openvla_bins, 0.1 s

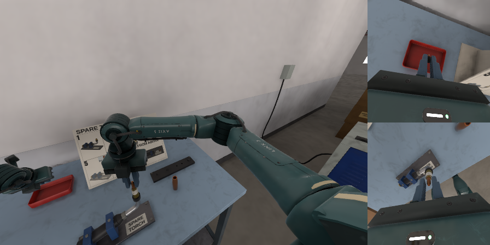R -169 200 405, -1 89 45, 99 -6 12, 16. L -604 252 531, -37 44 82, 80 -29 52, 8. Base. Camera 572, 0 -89 -46

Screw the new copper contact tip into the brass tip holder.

128 128 128 129 90 109 38 128 128 128 128 128 128 13 128 128 128
